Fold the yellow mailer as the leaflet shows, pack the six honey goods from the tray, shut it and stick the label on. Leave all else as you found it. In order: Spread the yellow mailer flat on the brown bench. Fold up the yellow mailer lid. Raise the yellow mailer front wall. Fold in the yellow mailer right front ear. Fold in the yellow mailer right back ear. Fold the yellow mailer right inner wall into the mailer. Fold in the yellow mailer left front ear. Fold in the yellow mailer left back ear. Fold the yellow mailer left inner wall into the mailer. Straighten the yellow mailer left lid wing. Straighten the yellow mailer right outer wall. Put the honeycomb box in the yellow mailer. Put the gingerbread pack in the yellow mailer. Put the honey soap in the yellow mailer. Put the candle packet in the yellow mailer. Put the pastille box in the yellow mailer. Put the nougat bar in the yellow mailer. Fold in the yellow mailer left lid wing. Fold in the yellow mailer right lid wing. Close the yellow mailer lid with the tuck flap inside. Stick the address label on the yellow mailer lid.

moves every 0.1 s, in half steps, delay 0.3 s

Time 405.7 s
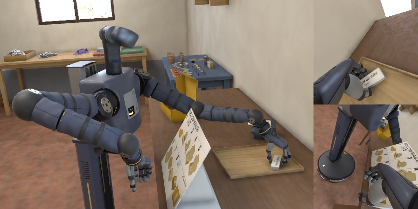C518 R473652499500600500515500599042t515518624i521575626m504575625r488575621l472578609e403568477 L624680576500600500411500545031t515480625i521434626m504433625r487435622l472432609e543637640

Lt502476494i500512497m501503498
Lt502475493i500512496m500505498r500503499
Li499513496m500506498r500504499l500501500
Lt501477494i499514496
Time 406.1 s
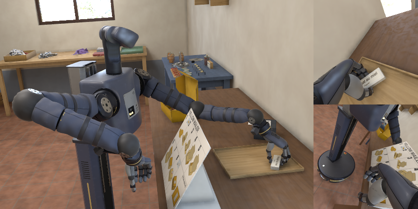C518 R473652499500600500515500599042t515518624i521575626m504575625r488575621l472578609e403568477 L624680576500600500411500545030t515479625i521435626m504434625r488435622l472438609e543637640

hold
L499492502
L499480502
L498464504
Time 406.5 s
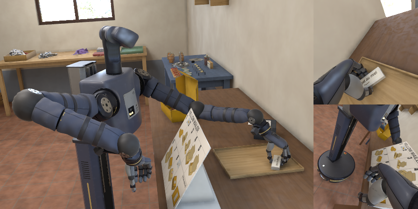C518 R473652499500600500515500599042t515518624i521575626m504575625r488575621l472578609e403568477 L624680576500600500411501545029t516478625i521434626m504434625r487435622l472439609e543637640

L497450507500496500500
L482448527499492502500
L464458556497490501500
L449474578497488501500e487534591
